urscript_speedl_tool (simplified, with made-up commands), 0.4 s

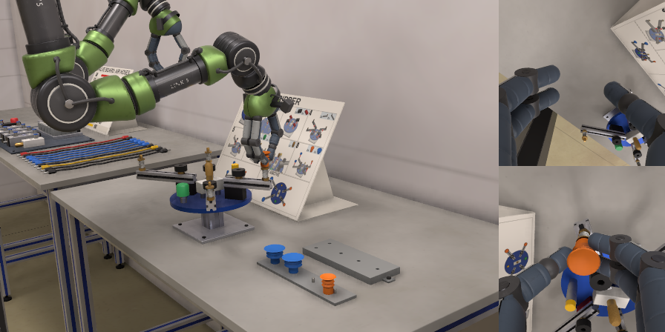R 18 307 1289, 1 100 2, -65 2 -76, 13, tips 0 -16 145, 12 14 147, -12 14 146. L -230 144 1715, 0 100 0, 96 0 -28, 40, tips 0 29 146, 12 -28 147, -12 -28 147. Base. Camera 490, -1 25 97, 100 5 0

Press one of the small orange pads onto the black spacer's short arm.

right: speedl(in_tool([0.000, 0.000, 0.021, 0.00, 0.00, 0.00]), a=5)
right: rq_move(254)
right: set_thumb([0.000, 0.048, -0.030])
right: set_index([0.000, -0.040, -0.023])
right: set_middle([0.000, -0.040, -0.023])
left: speedl(in_tool([0.000, 0.000, 0.000, 0.00, 0.00, 0.00]), a=5)
left: rq_move(173)
left: set_thumb([0.000, 0.000, 0.000])
left: set_index([0.000, 0.000, 0.000])
left: set_middle([0.000, 0.000, 0.000])
set_base([0.000, 0.000, 0.000])
